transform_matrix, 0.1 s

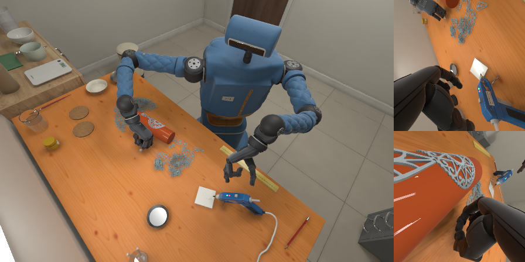R 492 -497 14, 36 -28 -89, 37 92 -14, 0, tips 17 40 108, 24 52 110, 6 44 75, -13 40 67. L 721 -96 171, 74 6 -67, 19 94 29, 46, tips 17 -4 123, 27 -88 125, 6 -44 74, -13 -40 66. Camera 958 -276 789, -59 5 -81, 1 100 5
right matrix: -0.857 0.370 0.359 0.492 0.279 0.918 -0.281 -0.497 -0.434 -0.141 -0.890 0.014; gripper: 0.000; thumb: 0.017 0.040 0.108; index: 0.024 0.052 0.110; middle: 0.006 0.044 0.075; ring: -0.013 0.040 0.067
left matrix: -0.644 0.187 0.741 0.721 0.337 0.940 0.055 -0.096 -0.687 0.285 -0.669 0.171; gripper: 0.046; thumb: 0.017 -0.004 0.123; index: 0.027 -0.088 0.125; middle: 0.006 -0.044 0.074; ring: -0.013 -0.040 0.066

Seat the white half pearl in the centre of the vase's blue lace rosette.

right matrix: -0.862 0.369 0.348 0.493 0.284 0.920 -0.272 -0.497 -0.420 -0.136 -0.897 0.015; thumb: 0.018 0.043 0.106; index: 0.024 0.047 0.106; middle: 0.006 0.044 0.073; ring: -0.013 0.040 0.064
left thumb: 0.017 -0.003 0.123; index: 0.028 -0.088 0.125
